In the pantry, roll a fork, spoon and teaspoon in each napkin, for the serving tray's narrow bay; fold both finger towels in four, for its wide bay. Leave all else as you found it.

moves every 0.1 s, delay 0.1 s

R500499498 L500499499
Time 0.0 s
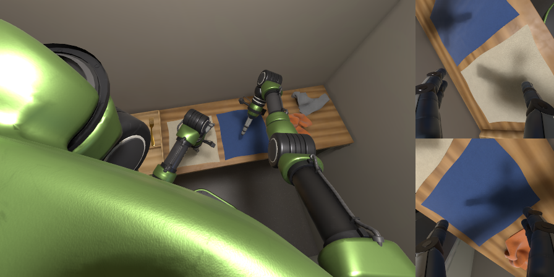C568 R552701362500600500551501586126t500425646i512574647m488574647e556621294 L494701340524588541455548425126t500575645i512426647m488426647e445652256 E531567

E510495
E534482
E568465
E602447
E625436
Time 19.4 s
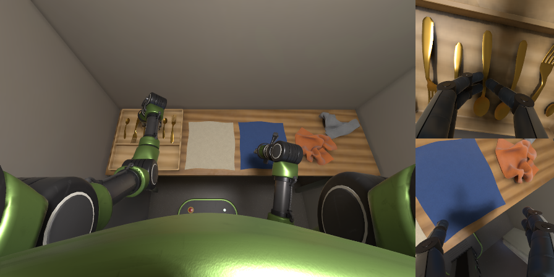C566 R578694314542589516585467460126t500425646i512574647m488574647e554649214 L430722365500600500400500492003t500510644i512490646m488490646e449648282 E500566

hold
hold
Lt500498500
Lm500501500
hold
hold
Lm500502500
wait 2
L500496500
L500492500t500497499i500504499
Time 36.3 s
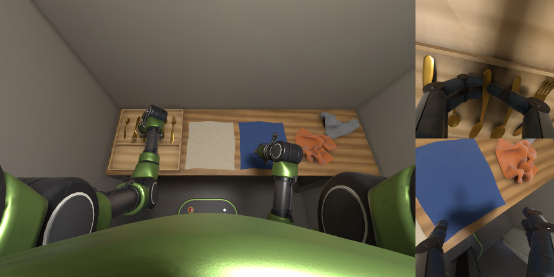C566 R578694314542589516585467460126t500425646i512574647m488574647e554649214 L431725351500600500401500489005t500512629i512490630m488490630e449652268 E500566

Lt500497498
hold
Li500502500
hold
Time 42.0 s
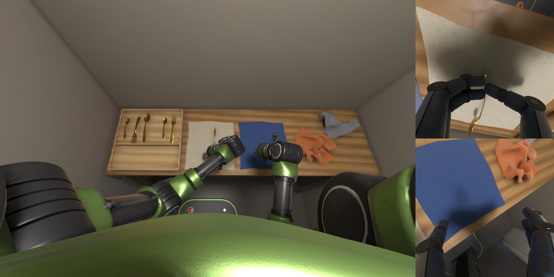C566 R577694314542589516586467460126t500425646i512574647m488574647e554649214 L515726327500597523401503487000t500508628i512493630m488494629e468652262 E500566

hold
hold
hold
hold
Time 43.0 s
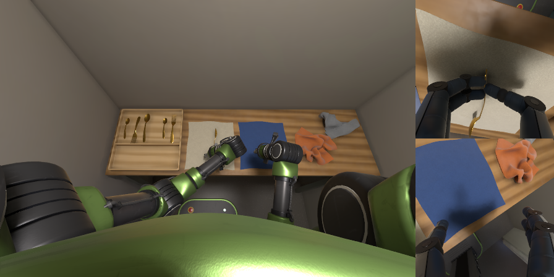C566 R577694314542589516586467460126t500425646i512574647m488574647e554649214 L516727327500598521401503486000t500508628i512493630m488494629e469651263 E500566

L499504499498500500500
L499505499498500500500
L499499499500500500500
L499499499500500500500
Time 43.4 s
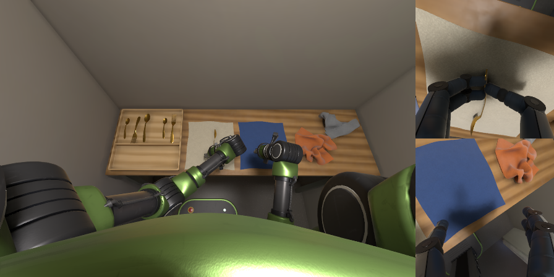C566 R577694314542589516586467460126t500425646i512574647m488574647e554649214 L516728327500598519401503486000t500508629i512494630m488495627e470651264 E500566

hold
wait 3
L501499499499500500500t500493496m500507495
L503499499t500497498i500502499m500503498
L505498499t500501500i500499500m500499500
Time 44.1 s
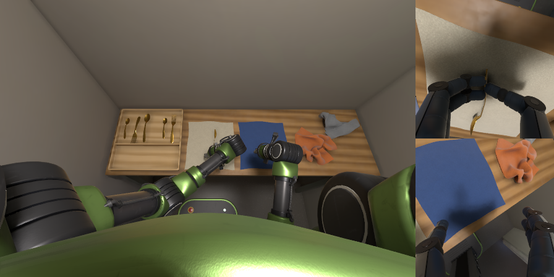C566 R577694314542589516586467460126t500425646i512574647m488574647e554649214 L516728327500598519401502486000t500508629i512494631m488495628e470651264 E500566

L505498499t500502500i500498500m500498500
L504498499t500503500i500497500m500497500
Lt500504500i500496500m500496500
Lt500508500i500491500m500491501
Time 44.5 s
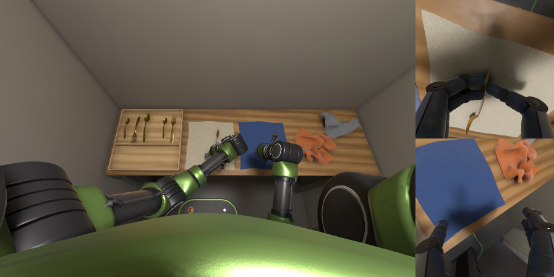C566 R577694314542589516586467460126t500425646i512574647m488574647e554649214 L517728327500598518401502486002t500511630i512491631m488492628e471650265 E500566

Lm500492502
Lm500494502
Lm500497502
hold
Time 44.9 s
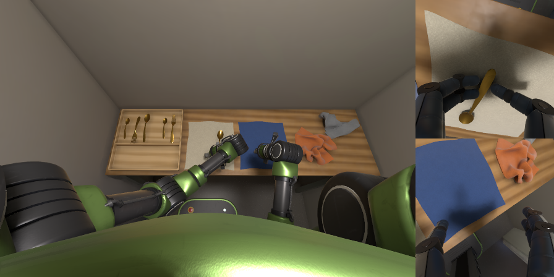C566 R577694314542589516586467460126t500425646i512574647m488574647e554649214 L517728327500598518401502486017t500518630i512483631m488485630e471650265 E500566

L499499499t500501500i500499500m500498501
L498491499499501498500
L496483499499503496500
L486475502498504494500
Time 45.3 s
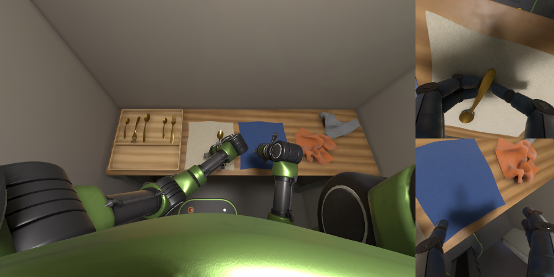C566 R577694314542590516586467460126t500425646i512574647m488574647e554649214 L517727327501598518401503487019t500519630i512482631m488483631e471650265 E500566

L474472506498504494500
L462476510497503495500
L454482513497503498500
L448488515
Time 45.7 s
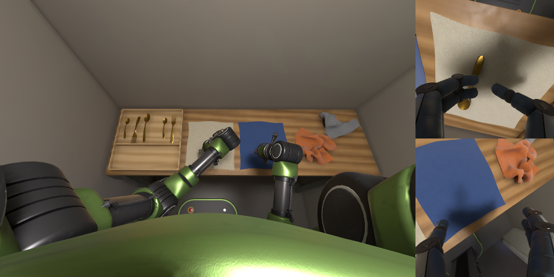C566 R577694314542590516586467460126t500425646i512574647m488574647e554649214 L510719329508599515401509491020t500519630i512482631m488483631e464652261 E500566

L445490516498501501500
L443491516498501502500
L443491516
L443492517498501502500
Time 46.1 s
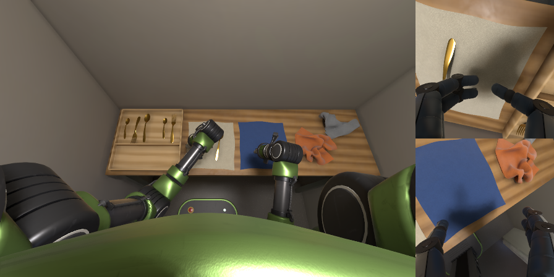C566 R578694314542589516586467460126t500425646i512574647m488574647e554649214 L493716334507599512401508492020t500519630i512482631m488483631e458654258 E500566

L445493518498501502500
L446495519498501502500
L447497520498501503500
L448500522497500503500
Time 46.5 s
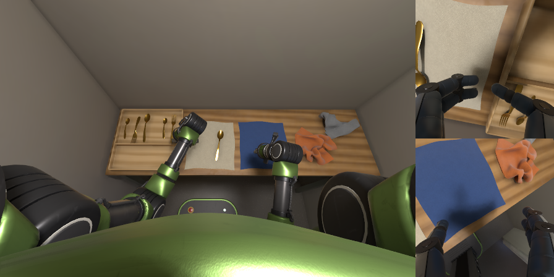C566 R578694314542589516586467460126t500425646i512574647m488574647e554649214 L476714340506599509400507493020t500519630i512482631m488483631e455654258 E500566

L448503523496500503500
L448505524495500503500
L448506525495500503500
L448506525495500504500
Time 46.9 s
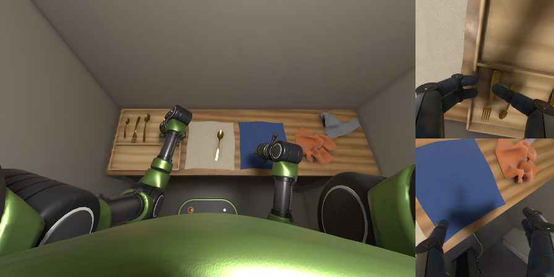C566 R578694314542589516586467460126t500425646i512574647m488574647e554649214 L460715348504600505400504493020t500519630i512482631m488482631e454653262 E500566

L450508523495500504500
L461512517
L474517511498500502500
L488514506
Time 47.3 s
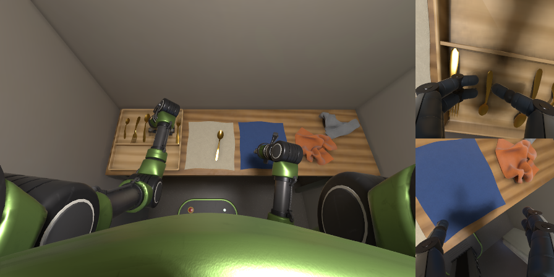C566 R578694314542589516586467460126t500425646i512574647m488574647e554649214 L445718354501600499400501493020t500519630i512482631m488482631e453652270 E500566

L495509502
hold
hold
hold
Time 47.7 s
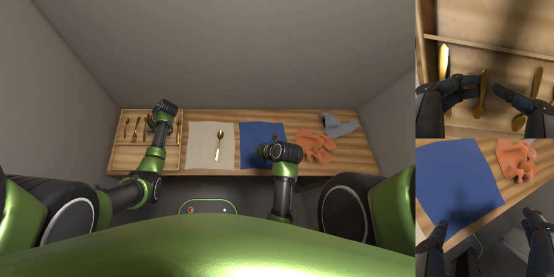C566 R578694314542589516585467460126t500425646i512574647m488574647e554649214 L443721356500600499400500493020t500519630i512482631m488482631e452651273 E500566

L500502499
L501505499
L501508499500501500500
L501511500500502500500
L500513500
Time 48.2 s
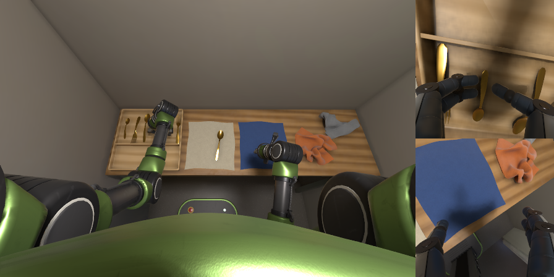C566 R578694314542589516585467460126t500425646i512574647m488574647e554649214 L443723356500600499400500493020t500519630i512482631m488482631e452651273 E500566

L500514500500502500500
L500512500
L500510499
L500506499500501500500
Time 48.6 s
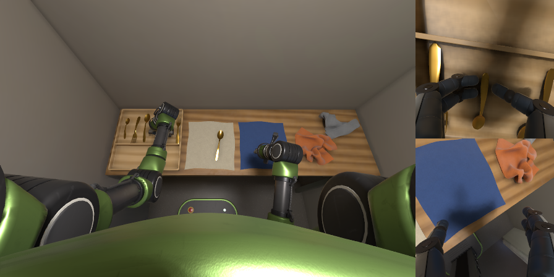C566 R578694314542589516585467460126t500425646i512574647m488574647e554649214 L443727356500600498400500495020t500519630i512482631m488482631e452651274 E500566

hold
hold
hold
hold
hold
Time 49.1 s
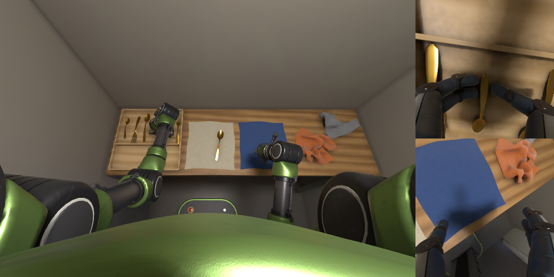C566 R578694314542589516585467460126t500425646i512574647m488574647e554649214 L443728356500600498400500496019t500519629i512482631m488482631e452651275 E500566

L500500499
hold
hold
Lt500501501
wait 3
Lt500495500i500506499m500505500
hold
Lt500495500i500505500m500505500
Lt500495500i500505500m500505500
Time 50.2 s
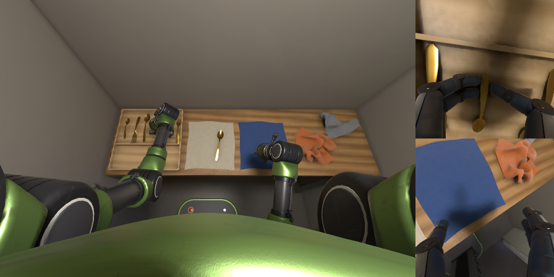C566 R578694314542589516585467460126t500425646i512574647m488574647e554649214 L443728356500600498400500496013t500516629i512486630m488485631e452651274 E500566

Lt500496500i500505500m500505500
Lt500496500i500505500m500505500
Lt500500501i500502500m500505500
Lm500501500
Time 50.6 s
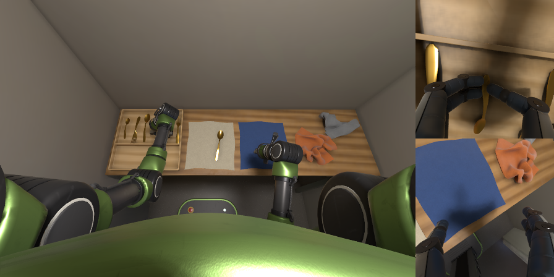C566 R578694314542589516585467460126t500425646i512574647m488574647e554649214 L443728356500600498400500496004t500511629i512491631m488491631e452651274 E500566

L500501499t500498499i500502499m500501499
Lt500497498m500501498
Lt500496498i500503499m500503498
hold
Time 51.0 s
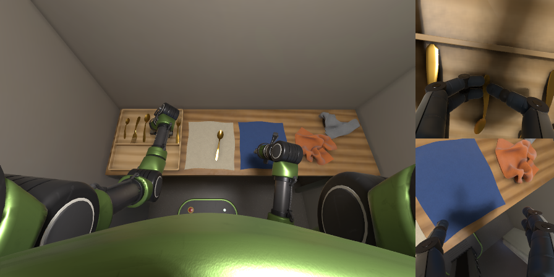C566 R578694314542589516586467460126t500425646i512574647m488574647e554649214 L443728356500600498400500496003t500511629i512491631m488491631e452651274 E500566

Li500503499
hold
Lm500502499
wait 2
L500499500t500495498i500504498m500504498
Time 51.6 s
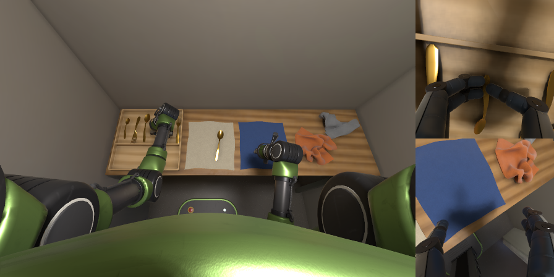C566 R578694314542589516585467460126t500425646i512574647m488574647e554649214 L443728356500600498400500496002t500510629i512492630m488492631e452651274 E500566

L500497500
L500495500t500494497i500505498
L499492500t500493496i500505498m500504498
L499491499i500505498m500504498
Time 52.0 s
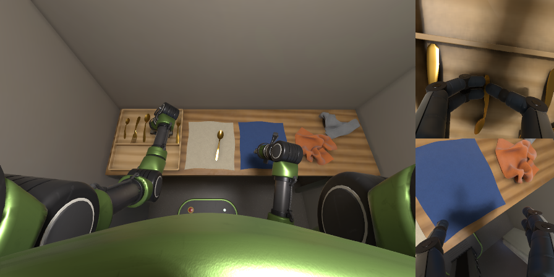C566 R578694314542589516585467460126t500425646i512574647m488574647e554649214 L443727356500600498400500496000t500510629i512493630m488493630e452651274 E500566

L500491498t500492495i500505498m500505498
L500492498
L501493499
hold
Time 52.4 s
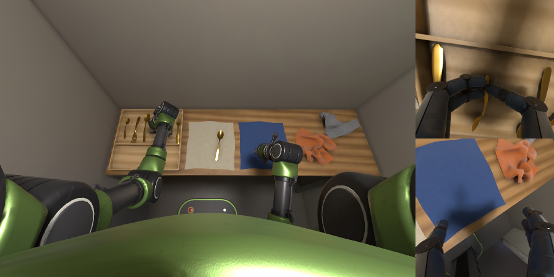C566 R578694314542589516585467460126t500425646i512574647m488574647e554649214 L443725356500600498400500496000t500509629i512494628m488494630e452651273 E500566

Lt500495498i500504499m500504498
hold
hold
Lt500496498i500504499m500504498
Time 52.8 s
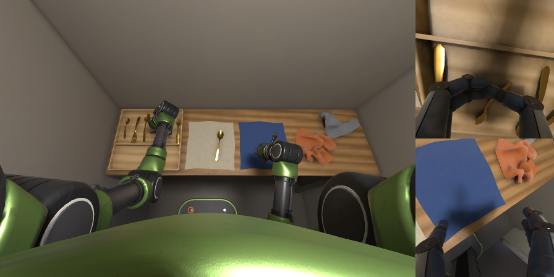C566 R578694314542589516585467460126t500425646i512574647m488574647e554649214 L443724356500600498400500496000t500504627i512497628m488497629e452651273 E500566

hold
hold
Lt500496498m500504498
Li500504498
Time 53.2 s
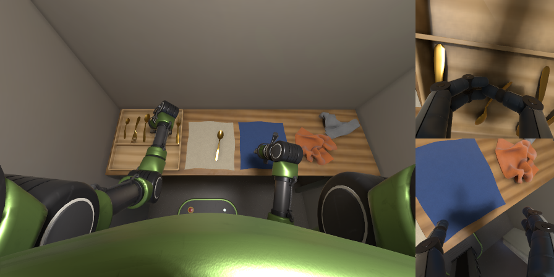C566 R578694314542589516585467460126t500425646i512574647m488574647e554649214 L443724356500600498400500496000t500504627i512497629m488497629e452651273 E500566

hold
L497496500500504500500t500499499i500501499m500501499
L493490502501509500500t500510501i500489501m500490501
L490484505501514500500t500517502i500478502m500478502
L489481507502517500500t500521502i500480501m500480501
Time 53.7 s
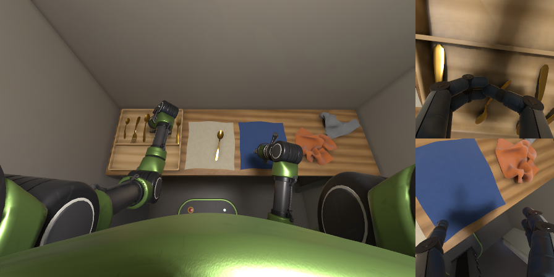C566 R578694314542589516585467460126t500425646i512574647m488574647e554649214 L443723356500600498400500499000t500506627i512496629m488496629e452651273 E500566

L491484507502515500500t500517502i500483501m500483501
L494490504501510500500m500491500
hold
Lt500502500
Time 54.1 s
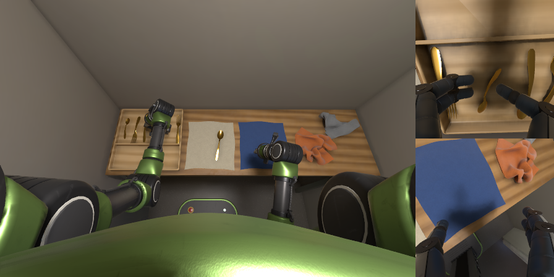C566 R578694314542589516585467460126t500425646i512574647m488574647e554649214 L440718359500600500401500515036t500527630i512474630m488474631e451652270 E500566

hold
hold
L499501499500503500500t500495500i500505500m500505500
L497502499500507500500
L495505498500512500500t500495500i500505500m500505500
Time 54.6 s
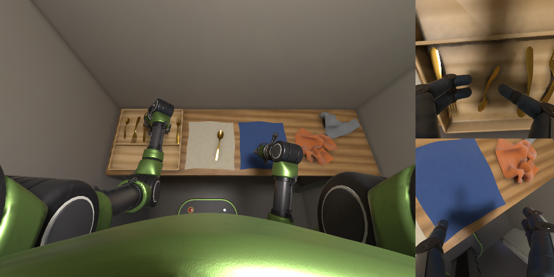C566 R578694314542589516585467460126t500425646i512574647m488574647e554649214 L439718359500600500402500517038t500528630i512473631m488473631e451652270 E500566

L494507498500516500500t500499500i500501500m500501500
L493509498501518500500t500496498i500503499m500503499
L492510498501519500500t500498499i500501499m500501499
L493512498501518500500t500495498i500503499m500504499
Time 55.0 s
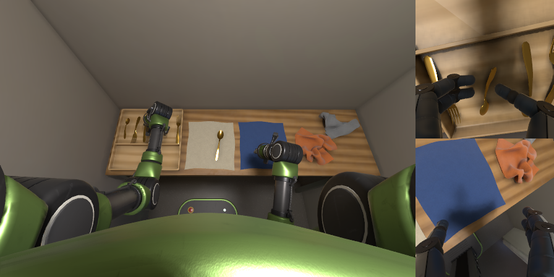C566 R578694314542589516585467460126t500425646i512574647m488574647e554649214 L438720359500600500405500532029t500524629i512477630m488477631e451652268 E500566

L494512499500515500500t500501501i500499501m500500501
L496514499500512500500t500498500i500502500m500502500
L498514499500508500500t500502502i500500501m500499501
L499513498501506500500t500501501
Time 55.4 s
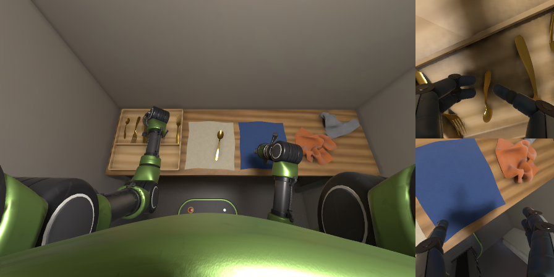C566 R578694314542589516585467460126t500425646i512574647m488574647e554649214 L436724359500600500412500548025t500521629i512479630m488479630e450653265 E500566

L499510499
L499506499
L499503499500501500500
hold
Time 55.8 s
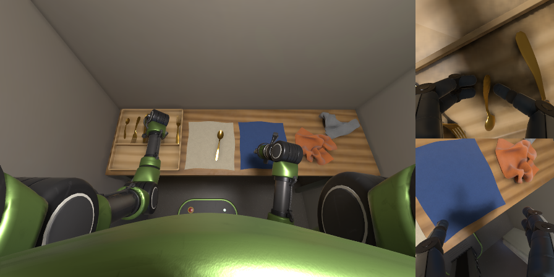C566 R578694314542589516585467460126t500425646i512574647m488574647e554649214 L435728358500600500415500552026t500522630i512479631m488479631e450653265 E500566

hold
hold
Lt500496500i500504500m500504500
Li500505500m500505500
Lt500495501i500505500m500505500
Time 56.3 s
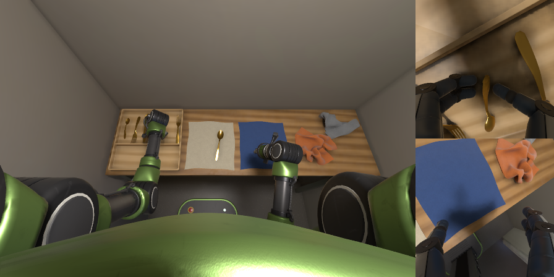C566 R578694314542589516585467460126t500425646i512574647m488574647e554649214 L435728359500600500415500553023t500520629i512480631m488480631e450653265 E500566

Lt500496501i500505500m500505500
Lt500496501i500505500m500505500
Lt500495500i500505500m500505500
Lt500495500i500505500m500505500
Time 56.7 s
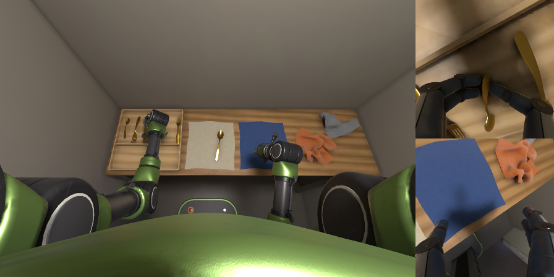C566 R578694314542589516585467460126t500425646i512574647m488574647e554649214 L435728359500600500415500553012t500515630i512486631m488486631e450653265 E500566

Lt500495500i500505500m500505500
Lt500495501i500505500m500505500
Lt500495501i500505500m500505500
Lt500500499i500501499m500501499
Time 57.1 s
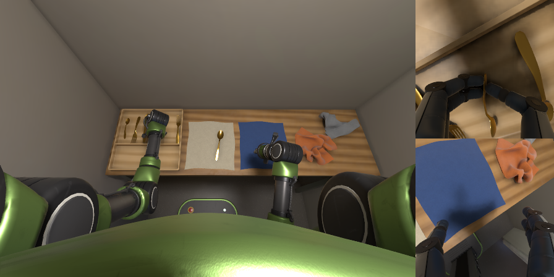C566 R578694314542589516585467460126t500425646i512574647m488574647e554649214 L435728359500600500415500553001t500509630i512491631m488491631e450653265 E500566

Lt500499498i500502498m500502498
Lt500497496i500503497m500503497
hold
Lt500496498
